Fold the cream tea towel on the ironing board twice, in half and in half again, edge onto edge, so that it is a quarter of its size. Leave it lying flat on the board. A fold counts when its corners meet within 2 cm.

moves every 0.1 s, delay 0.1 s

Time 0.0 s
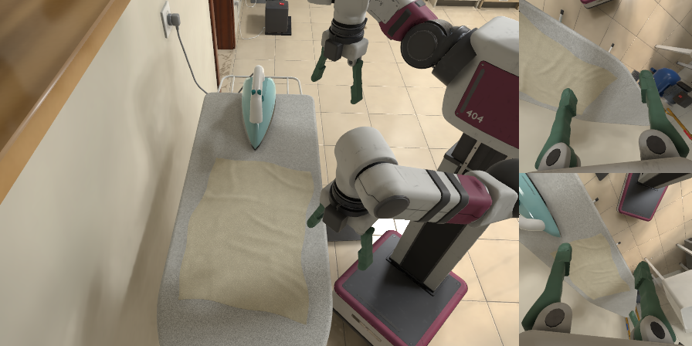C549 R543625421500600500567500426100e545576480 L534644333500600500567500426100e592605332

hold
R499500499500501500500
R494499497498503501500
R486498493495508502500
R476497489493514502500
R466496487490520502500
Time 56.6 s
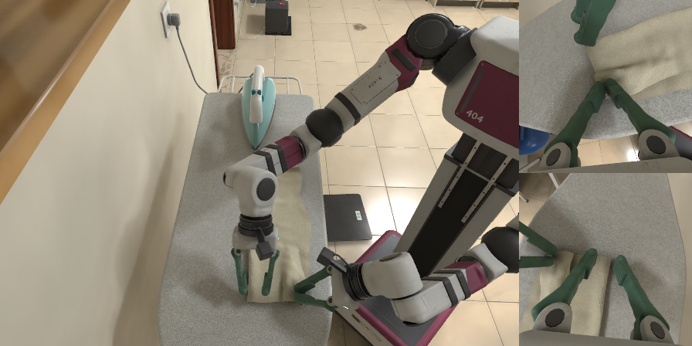C549 R496680326498581442400502507028e536639404 L519688328427567512512495599002e617656336

R499508500 L500501498500500500528
R498516499 L499502497
R498517499 L498502497
R498514499 L499501497
R499511500 L500501498
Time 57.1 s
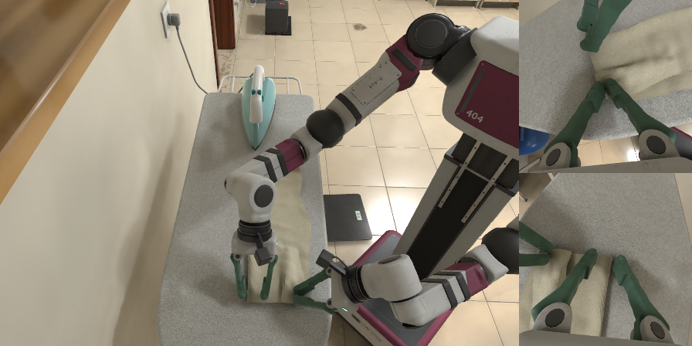C549 R495685326498581442400502507028e536639403 L518688327427567512512495599002e617656335

R500507500 L500501500
R500503500
hold
hold
hold
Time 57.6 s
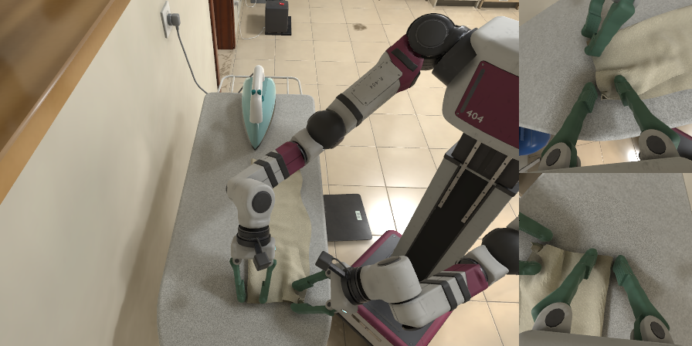C549 R495689326497581442400502507028e536638402 L518689327427567512512495599030e617655335

hold
R500501500 L500501500
R500502500 L499502500
hold
L499502500
R500502499
R500502499500500500472 L498503500500500500470
L498503502
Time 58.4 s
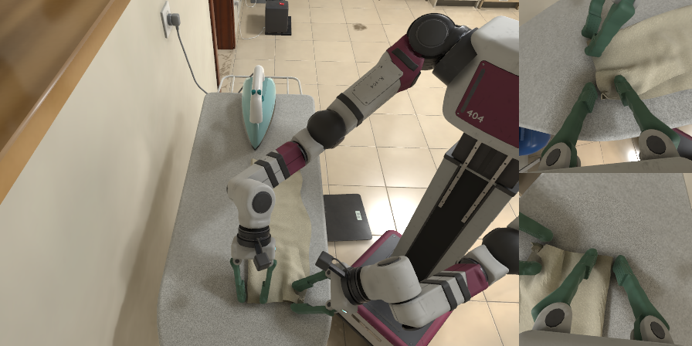C549 R495689326497581442400502507028e536638402 L518689327427567512512495599030e617655335

R500502499 L499502504
L499502506
R500502500 L499502507
L500502507
R500501500 L500502506
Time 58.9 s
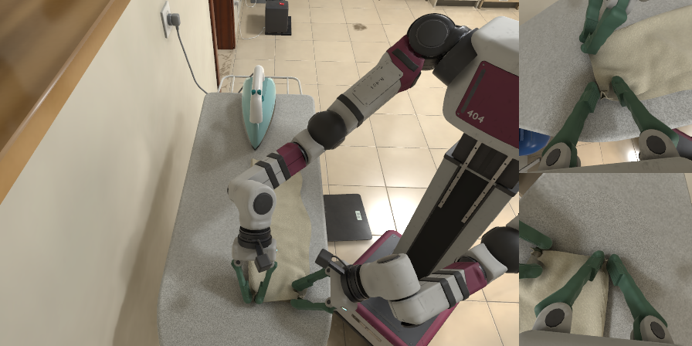C549 R496689326497581442400502507003e537639402 L518689329426567512512495599018e617656336

R501502499 L499502503
hold
hold
L499502500
hold
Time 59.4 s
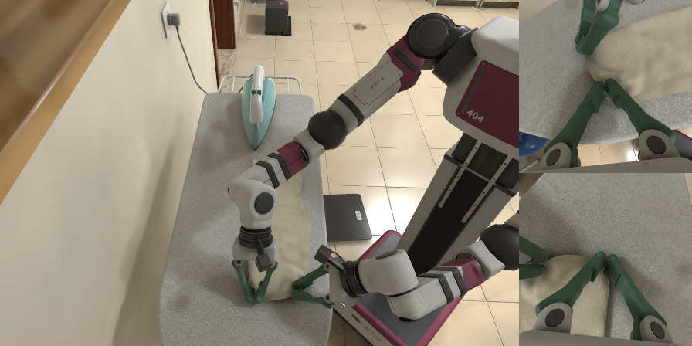C549 R496689326497581442400501507002e537639402 L518689330426567512512495599002e617656338

hold
hold
hold
hold
hold
hold
hold
hold
hold
L500502499
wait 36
R500487501501501500500 L500488499499501499500
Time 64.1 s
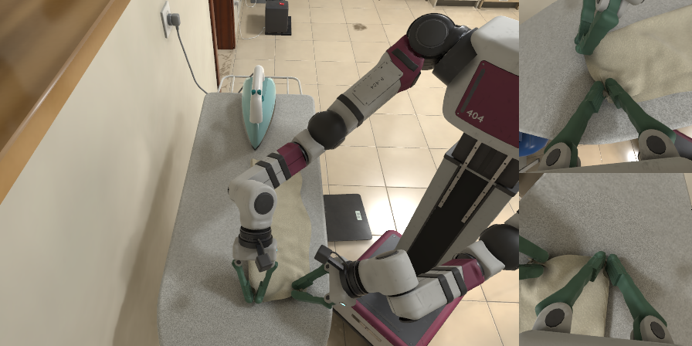C549 R496689325497581442400501507002e537639402 L518689330426567512512495599002e617656337

R500471501501503500500 L500473499499503498500
R500460500501504501500 L499462499499504498500
R500455501501503501500 L500457499499503498500
R500452499500502500500 L500455497499502499500
R500452497 L499456495499501499500
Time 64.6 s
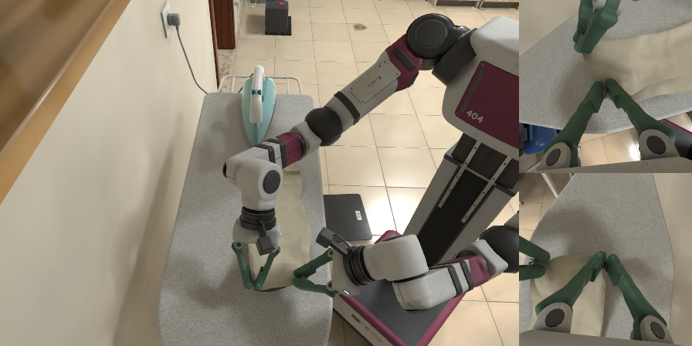C549 R496670326493582443401500512002e535638404 L518672330429569514516496599002e614652334

R499454496500501500500 L499456493
R499454496 L499455492499500500500
R500453496 L499455492498500500500
R500453496 L499455493
R500453496 L499455492499499500500
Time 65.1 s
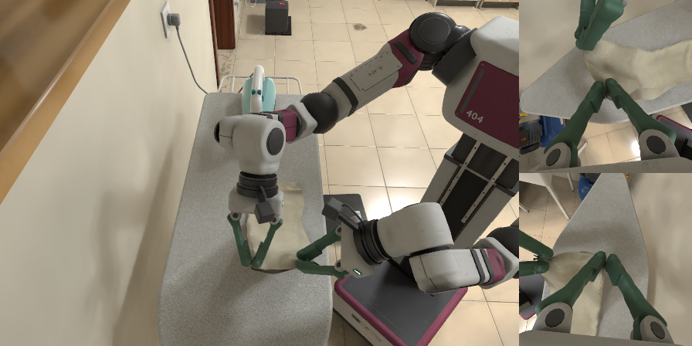C549 R495644324493582443401500513002e530626401 L517647326430570513516499599002e608641326

R499454496499500501500 L499455492499499500500
R499454494497500501500 L499455492499499500500
R500454493496501502500 L500455491
R500454492494501503500 L500454490499500501500
R500454491493501503500 L499454489
